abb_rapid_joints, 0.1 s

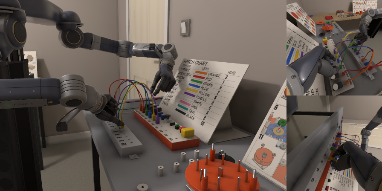R joints 84 58 -106 111 105 -49 -127, 407 -121 62, 67 39 -63, -50 86 0, 1, tips 15 36 124, 17 59 125, 6 45 63, -10 43 56, -22 42 51. L joints 39 79 -88 67 127 -73 -29, 499 92 126, -49 -29 -82, -50 86 0, 11, tips 15 -28 124, 15 -66 126, 7 -44 74, -10 -40 66, -21 -39 59. Torso joints 517. Base. Camera 600 -803 316, -16 96 -22, 99 16 0
T_ROB_R: MoveAbsJ [84.4,58.1,-106.4,111.2,104.8,-49.1,-127.0], vmax, fine, tool0;
T_ROB_R: g_MoveTo 0.9;
T_ROB_R: Set_thumb [14.8,36.3,123.6];
T_ROB_R: Set_index [17.0,59.2,125.2];
T_ROB_R: Set_middle [6.4,45.1,62.8];
T_ROB_R: Set_ring [-10.0,43.0,56.1];
T_ROB_R: Set_little [-22.2,41.6,51.2];
T_ROB_L: MoveAbsJ [39.3,79.1,-88.4,66.6,127.3,-72.7,-29.5], vmax, fine, tool0;
T_ROB_L: g_MoveTo 11.3;
T_ROB_L: Set_thumb [15.0,-28.3,124.0];
T_ROB_L: Set_index [15.1,-65.5,125.5];
T_ROB_L: Set_middle [6.6,-43.7,74.1];
T_ROB_L: Set_ring [-9.7,-40.4,65.9];
T_ROB_L: Set_little [-21.4,-38.9,59.3];
Set_torso [516.5];
Set_base [0.0,0.0,0.0];

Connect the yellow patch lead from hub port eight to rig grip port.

T_ROB_R: MoveAbsJ [84.2,57.6,-106.4,109.9,105.0,-49.5,-128.0], vmax, fine, tool0;
T_ROB_R: g_MoveTo 0.5;
T_ROB_R: Set_thumb [19.1,61.5,112.1];
T_ROB_R: Set_index [20.8,32.8,112.6];
T_ROB_R: Set_middle [6.3,45.0,63.6];
T_ROB_R: Set_ring [-10.1,43.2,55.8];
T_ROB_R: Set_little [-21.9,41.6,51.2];
T_ROB_L: MoveAbsJ [39.2,79.1,-88.4,66.4,127.3,-72.7,-29.5], vmax, fine, tool0;
T_ROB_L: g_MoveTo 10.8;
T_ROB_L: Set_thumb [14.8,-28.5,124.0];
T_ROB_L: Set_index [14.8,-65.9,124.9];
T_ROB_L: Set_middle [6.5,-43.9,74.2];
T_ROB_L: Set_ring [-9.7,-40.5,65.6];
T_ROB_L: Set_little [-21.2,-38.9,59.3];
